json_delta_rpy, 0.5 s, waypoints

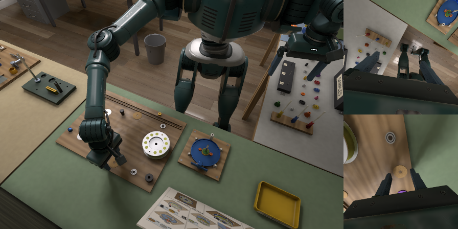R 584 -318 31, 0 0 -100, 97 -26 0, 50. L 279 221 276, 0 0 -100, 0 -100 0, 110. Base. Camera 802 -73 681, -58 -10 -81, -19 98 2

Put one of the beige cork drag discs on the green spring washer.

{"right": {"position": {"x": -0.5, "y": 0.7, "z": -12.5}, "rotation": {"roll": -0.1, "pitch": 0.0, "yaw": 0.0}, "grip": 0.25}, "left": {"position": {"x": 0.0, "y": 0.3, "z": -0.1}, "rotation": {"roll": 0.0, "pitch": -0.1, "yaw": 0.0}}, "base": {"forward": -0.6, "left": 0.1, "turn_left": 0.0}}
